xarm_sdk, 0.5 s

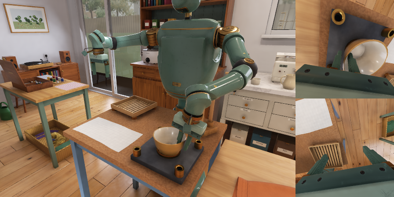R 422 -383 1089, 0 0 -100, 0 -100 0, 110. L 574 253 924, 0 -19 -98, 2 -98 19, 20. Base. Camera 1102 480 1334, -75 -55 -36, -59 81 -1
right.set_servo_cartesian([421.7, -382.6, 1088.6, 180.0, 0.1, 0.1])
right.set_gripper_position(850)
left.set_servo_cartesian([573.5, 252.7, 924.3, 168.8, 0.1, 0.9])
left.set_gripper_position(157)
base.move(0.0, 0.0, 0.0)

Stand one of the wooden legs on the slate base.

right.set_servo_cartesian([421.6, -382.6, 1088.7, 180.0, 0.0, 0.1])
left.set_servo_cartesian([574.0, 255.3, 935.5, 168.8, 0.0, 0.9])
left.set_gripper_position(273)
base.move(0.1, 0.2, 0.0)
